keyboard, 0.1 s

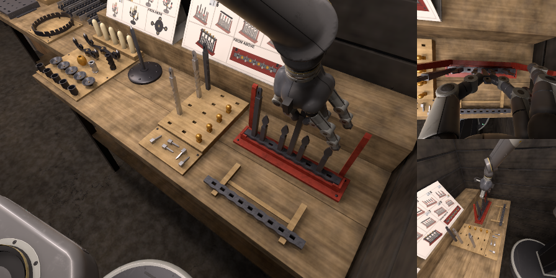R 196 470 424, 25 95 20, 77 -7 -63, 7, tips 0 -17 175, 30 95 176, 0 13 177, -30 95 176. Base. Camera 668, -5 79 62, 100 6 0

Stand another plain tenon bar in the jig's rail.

> a1 f2 s1 l1 x7
